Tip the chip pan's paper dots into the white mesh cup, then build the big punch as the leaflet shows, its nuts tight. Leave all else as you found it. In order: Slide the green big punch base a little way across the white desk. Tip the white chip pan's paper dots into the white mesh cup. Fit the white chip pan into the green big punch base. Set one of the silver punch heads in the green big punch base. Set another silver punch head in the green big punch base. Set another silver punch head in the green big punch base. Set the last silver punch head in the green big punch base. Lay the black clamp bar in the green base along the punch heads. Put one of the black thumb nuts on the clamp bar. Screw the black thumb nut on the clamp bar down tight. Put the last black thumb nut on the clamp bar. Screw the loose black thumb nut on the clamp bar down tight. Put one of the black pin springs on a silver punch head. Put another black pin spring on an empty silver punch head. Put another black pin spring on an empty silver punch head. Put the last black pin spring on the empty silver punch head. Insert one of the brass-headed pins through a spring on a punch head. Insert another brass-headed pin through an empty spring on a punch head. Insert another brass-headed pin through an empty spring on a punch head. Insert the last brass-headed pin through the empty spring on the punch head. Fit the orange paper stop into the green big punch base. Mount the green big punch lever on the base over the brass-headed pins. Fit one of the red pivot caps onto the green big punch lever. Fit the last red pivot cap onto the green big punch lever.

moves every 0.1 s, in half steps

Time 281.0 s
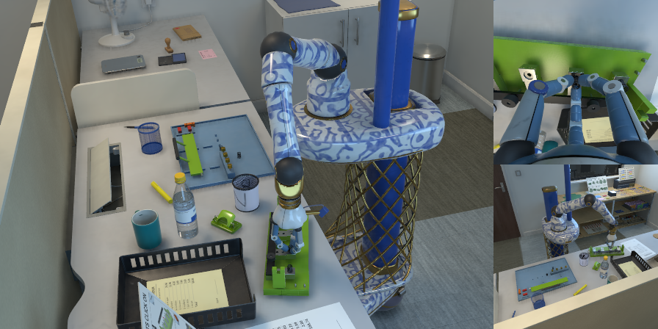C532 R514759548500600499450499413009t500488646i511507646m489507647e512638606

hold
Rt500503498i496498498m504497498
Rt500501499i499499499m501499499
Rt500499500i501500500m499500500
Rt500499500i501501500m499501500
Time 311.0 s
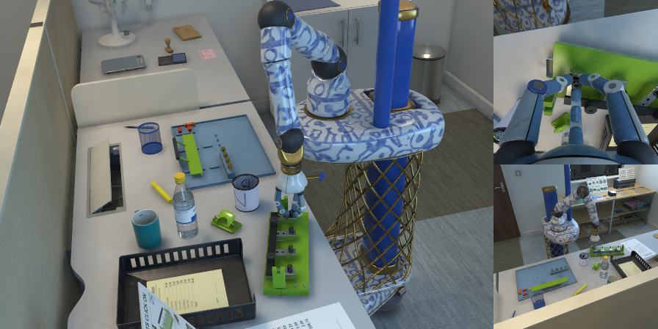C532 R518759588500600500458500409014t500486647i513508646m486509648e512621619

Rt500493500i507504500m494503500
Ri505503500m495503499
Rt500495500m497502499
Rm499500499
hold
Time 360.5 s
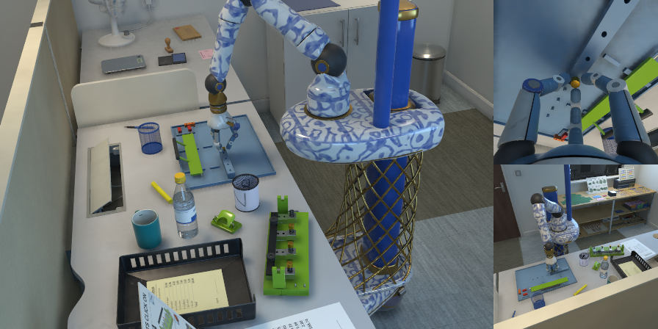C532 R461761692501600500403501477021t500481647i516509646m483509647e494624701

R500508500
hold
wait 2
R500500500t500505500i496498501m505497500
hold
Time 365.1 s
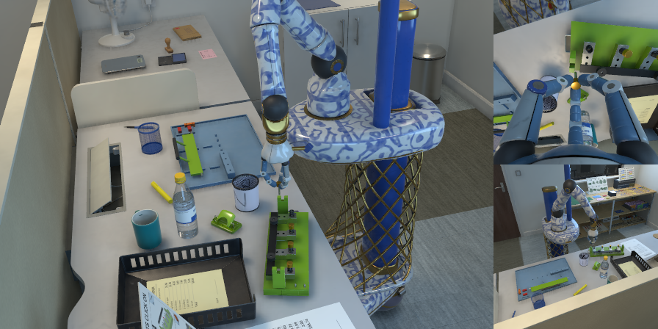C532 R511738594501600500451500413010t500487646i512506647m488506647e508609642

R545516460499486498500
R524518478497492500500
R508510494
R502504499
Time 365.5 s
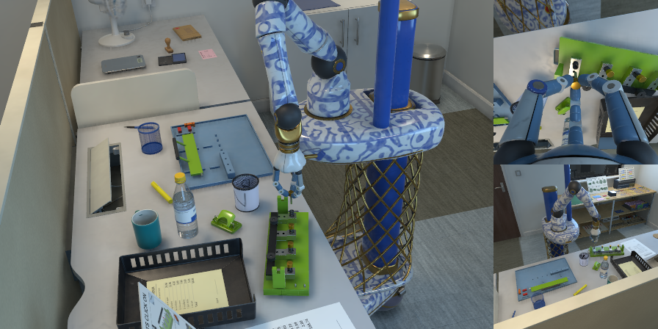C532 R517741588502600499458500409010t500487646i512506647m488506647e509612635

R500500500500500500500i486494493m515492491e494504502
hold
hold
hold
R501502502
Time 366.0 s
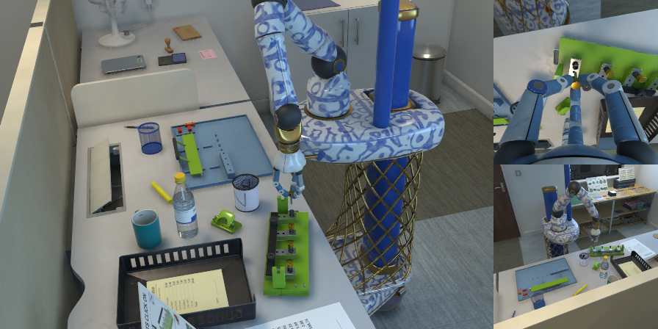C532 R517741588502600499458500409010t500487646i512506647m488506647e508612635

R504506502
R503506500
hold
hold
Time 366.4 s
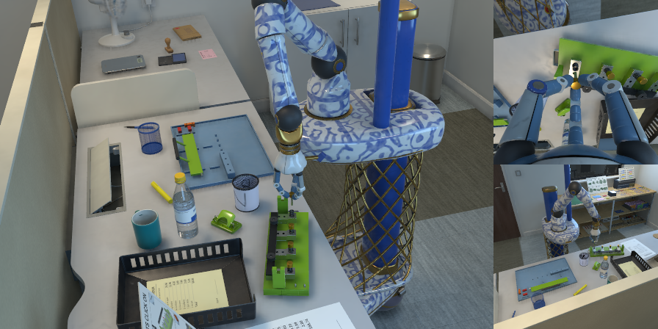C532 R518742588502600499458500409010t500487646i512506647m488506647e508613634

hold
hold
R501510502498498501500
R501522502
R500528500
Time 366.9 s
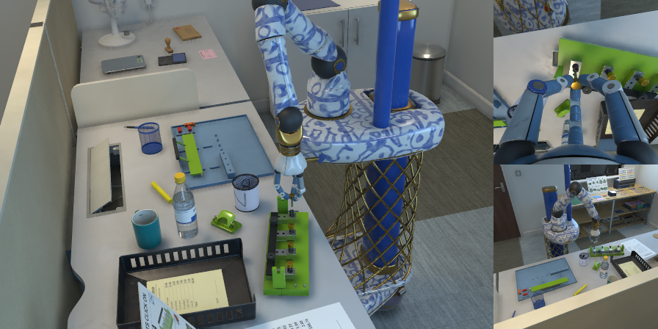C532 R518744588501600499458499409010t500487646i512506647m488506647e508614633

R500530500
R500532500
R500532500
R500526500
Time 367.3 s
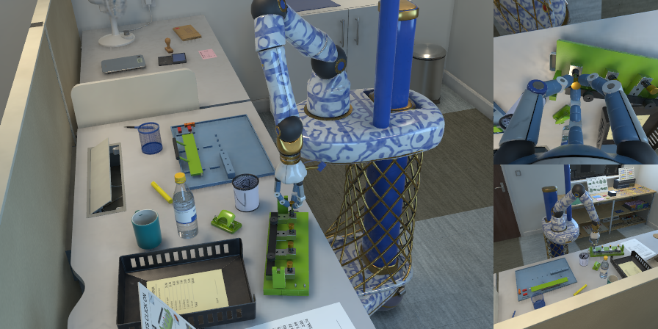C532 R518751588501600499458499409010t500487646i512506647m488506647e507618628

R500516500
R500506500498500501500
hold
R500500500
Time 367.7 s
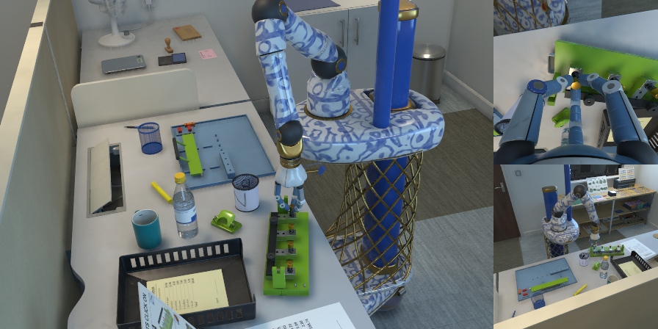C532 R518754588501600498458499409010t500487646i512506647m488506647e508619626

hold
hold
hold
R498506501
R498510501t500508496i489496494m512494493
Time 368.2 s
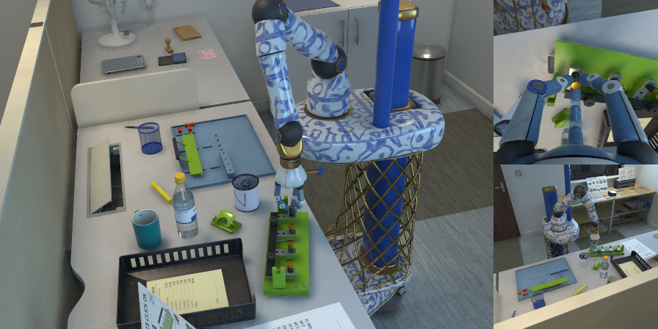C532 R518755588501600498459499409010t500487646i512506647m488506647e508619625

R500508500t500503499i496498498m504498498
Rt500499500i501500500m499500500
Rt500498500i501500500m499500500
Rt500498500i502501500m499501500
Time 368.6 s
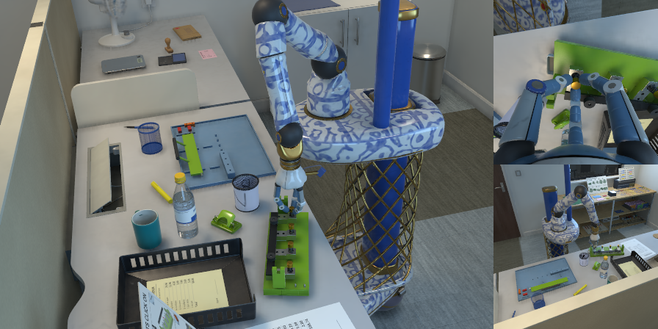C532 R518755588501600498458499409014t500485647i513507647m486507647e508620624

Rt500498500m499501500
Rt500495500i505503500m495503500
Rt500494500i506504500m494504500
hold
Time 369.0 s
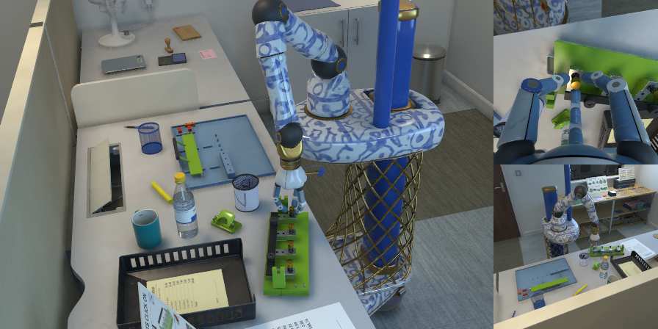C532 R518755588501600498458499409025t500479647i518510647m482510647e508620624

Ri502502500
Rt500499500
Rm500500499
hold
R500494500
R500486500
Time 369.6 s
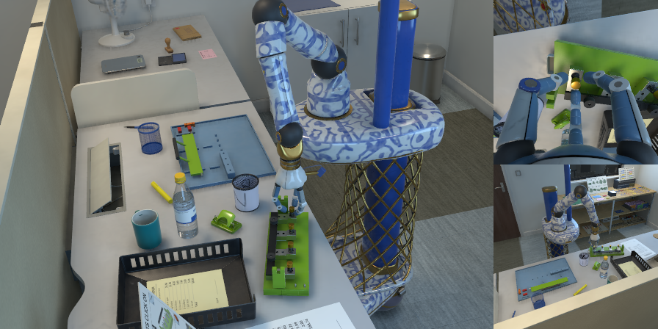C532 R518755588501600498459499409028t500478647i519511647m481511646e508619625

R501476502
R500470500
R500480500
hold
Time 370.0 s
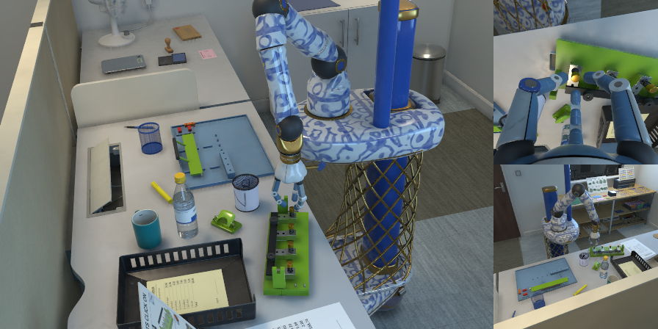C532 R518750588501600498458498409028t500478647i519511647m480511646e508616628

hold
R494488512
R484474526500502500500
R467466546500506500500
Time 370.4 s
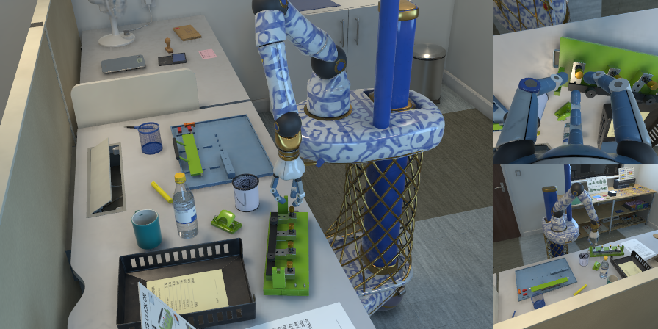C532 R516747591501600498458498409028t500478647i519511647m480511646e508614632

R449466562500510500500
R430476573500512500500e481478579
R420490581498512501500e475488578
R425498587498512501500
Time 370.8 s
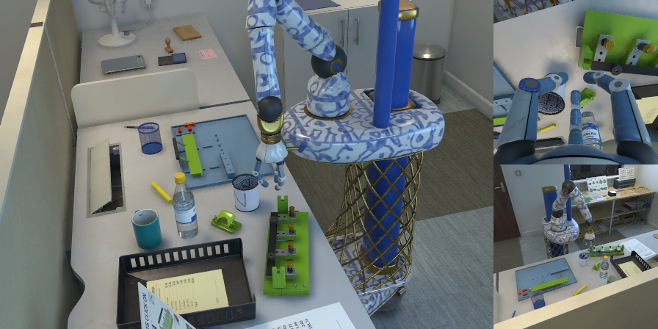C532 R505742603500600497452498412028t500478647i519511647m480511646e505609648

R431500595501512502500
R442500604501512502500
R449500607500512503500
R455500612500514503500
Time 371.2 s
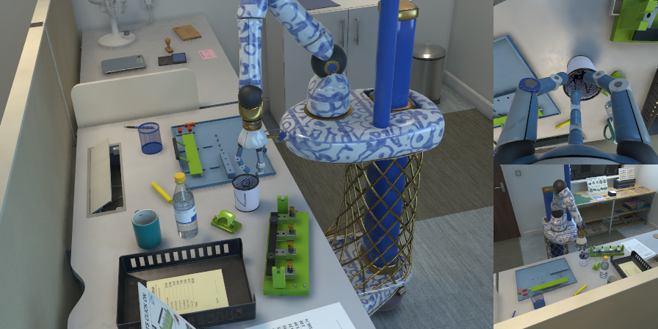C532 R491743624499600496444496417028t500478647i519511647m480511646e504607663

R458500612501514502500
R458498612501512502500
R460498611501512502500e508502583
R462500611501512502500
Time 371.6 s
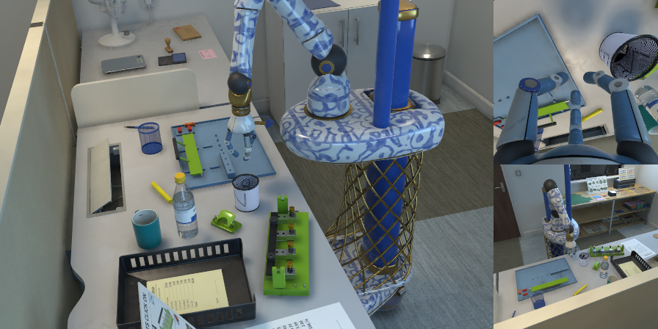C532 R480742651497600496436495423028t500478647i519511647m480511646e505606680

R461500613501512502500
R457500611500512503500
R453500609500512503500
R448500609501514502500
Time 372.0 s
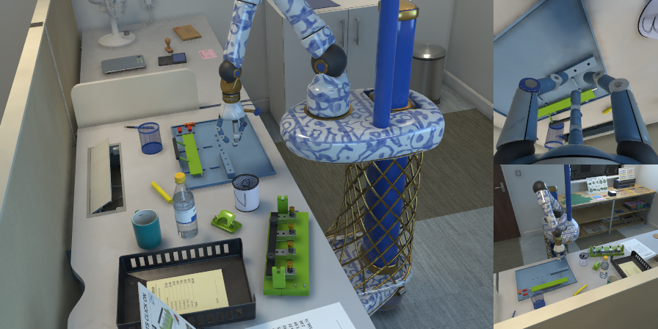C532 R471743675495600496430494429028t500478647i519511647m480511646e508609697

R447500603501514502500
R442500604501512502500
R443500606501512502500e510534565
R443500606501512502500e509536560
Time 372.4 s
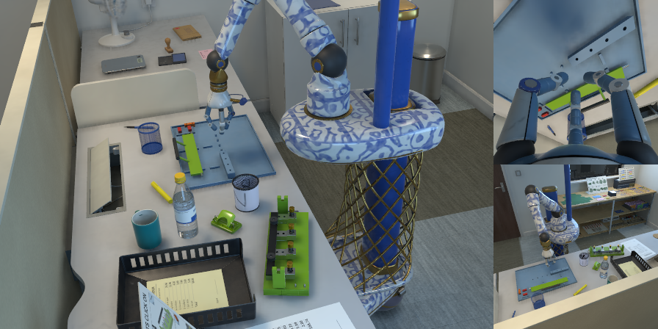C532 R459743698495600496423494436028t500478647i519511647m480511646e511616712

R442500607501512504500e506538552
R442500607501514504500e503542548
R442500607502514503500e497546544
R442500607502514503500
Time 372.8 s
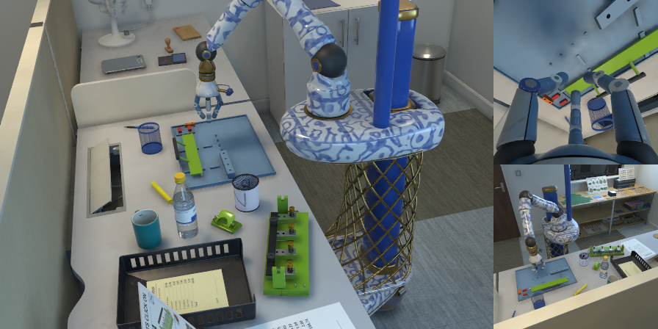C532 R447743721493600496418492444028t500478647i519511647m480511646e512625724

R441500605502512503500
R444502603502512503500
R443506598502512503500
R451522585502510503500
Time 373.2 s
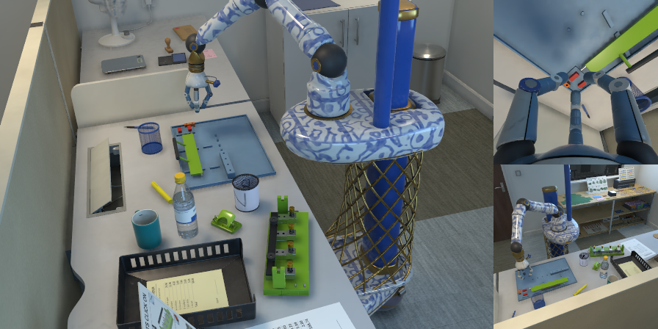C532 R435743744491600497413491452028t500478647i519511647m480511646e508638730

R459540567501508502500
R471556546501506502500
R479564533502504503500
R485554521
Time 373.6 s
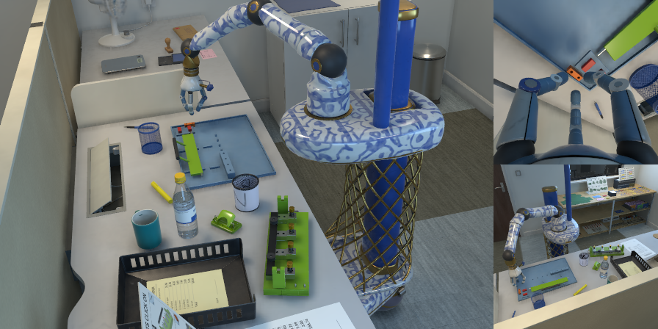C532 R429754755491600497411491456028t500478647i519511647m480511646e502653733

R490536510503502500500
R494518502503502500500
hold
hold
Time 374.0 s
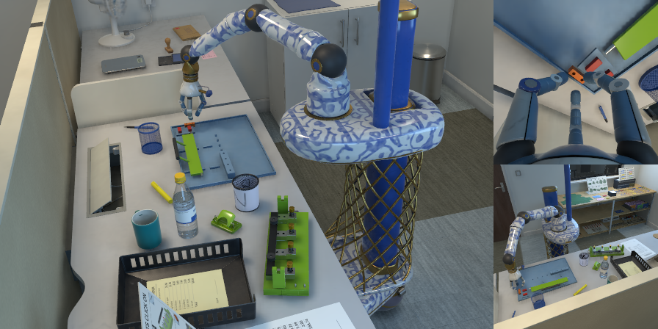C532 R428759757490600499410491456028t500478647i519511647m480511646e500657733

hold
hold
R501510502498504504500t500501500m501500500
R505520504496508508500i499499499
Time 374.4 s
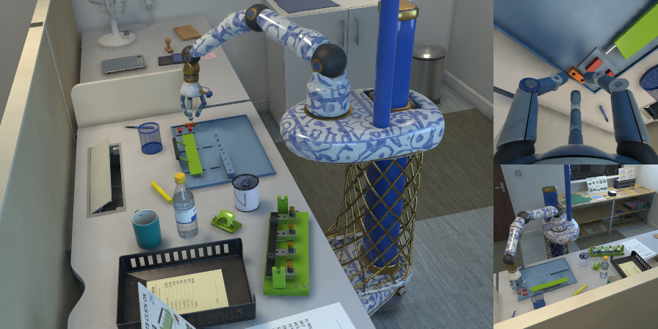C532 R428759757489599498410490457028t500478647i519511647m481511646e501657733

R505534504496508508500t500503499i495497498m504498499
R504540502t500501500i499499500m501499500e509528513
R501534502500502503500e504526509
R501524502
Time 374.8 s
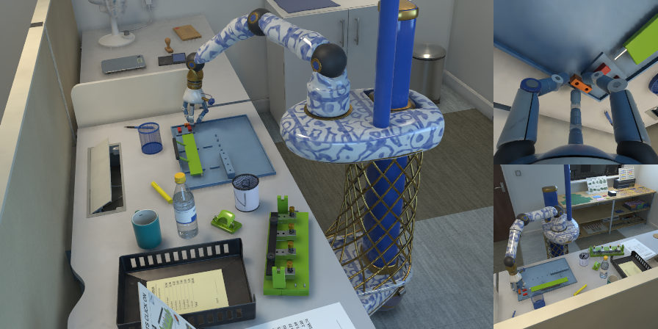C532 R428767758485599497409485461024t500480646i517510647m482510646e503662736

Rt500499500
R499504498
hold
R500500500i501501500
Rt500503500i498499500m502499500
Rt500505500i496498500m504498500
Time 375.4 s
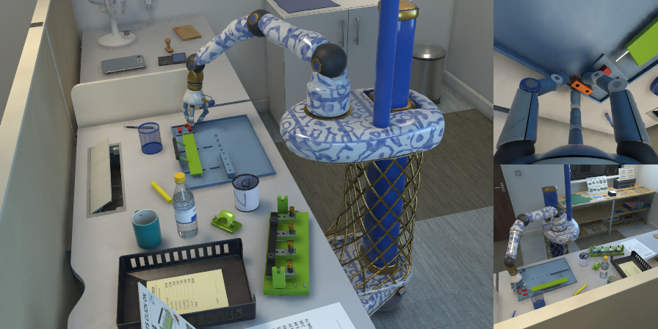C532 R428768758485599497409485461025t500479646i517510646m482510646e502663736

hold
Rt500505500i496498500m504498500
Rt500505500i496498500m504498500
Rt500505500i499500500m500501500
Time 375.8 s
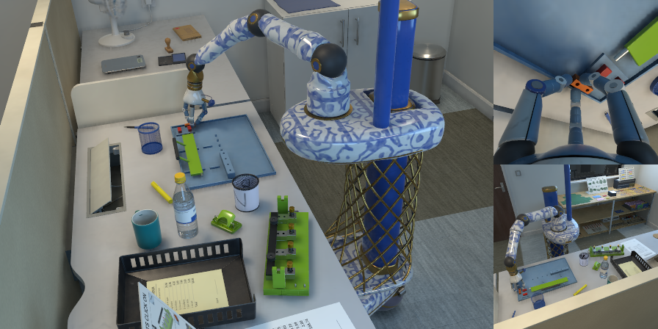C532 R428768758485599497409485461015t500486647i514507647m485508647e502663735

Rt500505500i500501500
Rt500502499i496498498m504498498
Rt500504497i491495496m509495496
hold
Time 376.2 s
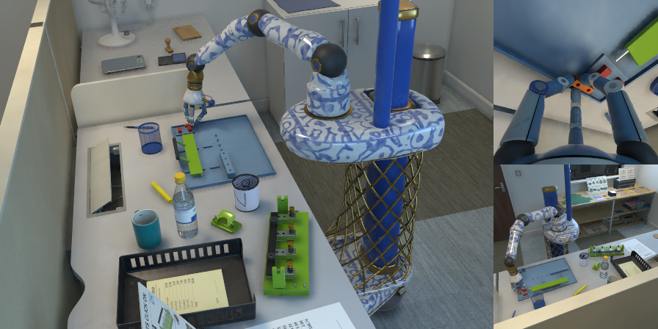C532 R428768758485599497409485461012t500489646i513507647m486508646e502663735

Rt500502499i494497497m505497498
Ri495498498m505498498
hold
Ri494498498
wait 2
R506502501
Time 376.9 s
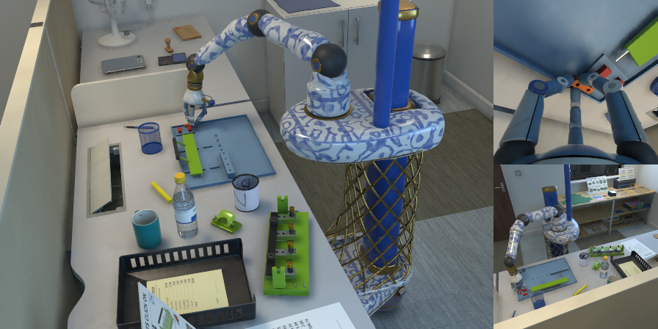C532 R428768758485599497409485461011t500488646i513507647m486507646e502663735

R512502503
R521500505
R526500506i493497497m506498498
R529500506t500503498i492497496
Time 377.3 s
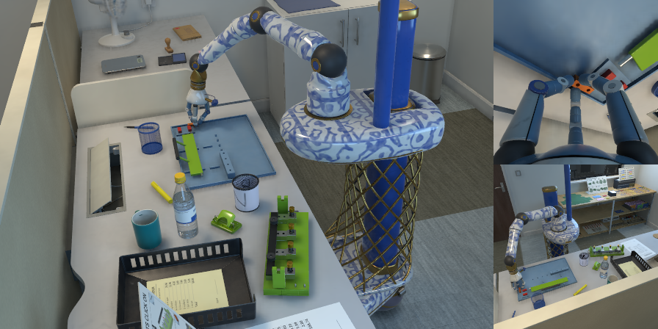C532 R432768758485599497409485461011t500488646i513507647m486507646e505660737

R528500507m507498497
R525500504
R523500498t500502499i495498497m506499498
R521500487
